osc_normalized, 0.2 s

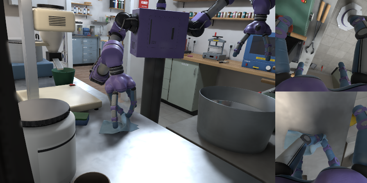R 592 -336 40, 15 23 -96, 53 81 27, 0, tips 0 -9 180, 116 0 177, -1 10 180, -115 0 177. L 444 406 299, 0 0 -100, 0 -100 0, 195, tips 0 110 179, 110 0 179, 0 -110 179, -110 0 179. Camera 1398 -534 414, -91 27 -31, 27 96 7

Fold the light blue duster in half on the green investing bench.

[-0.132, 0.082, -0.012, 0.132, -0.073, 0.058, 1.00, 0.000, 0.000, 0.000, 0.000, 0.000, 0.000, 0.000, 0.000, 0.000, 0.000, 0.000, 0.000, 0.000, 0.000, 0.000, 0.000, 0.000, 0.000, -1.00, 0.000, 0.000, 0.000, 0.000, 0.000, 0.000, 0.000, 0.000, 0.000, 0.000, 0.000, 0.000]
